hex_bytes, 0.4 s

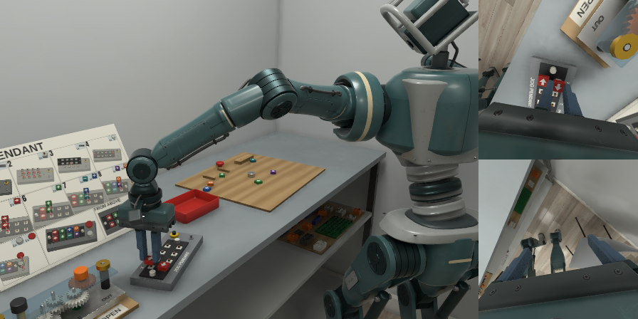R 662 344 1420, 0 100 0, 98 0 18, 110. L -196 490 775, 0 100 -1, -97 0 24, 20. Base. Camera 549, 0 33 95, 100 0 0

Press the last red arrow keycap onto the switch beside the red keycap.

8008008008008008000007FC802843800800800FFF800800800
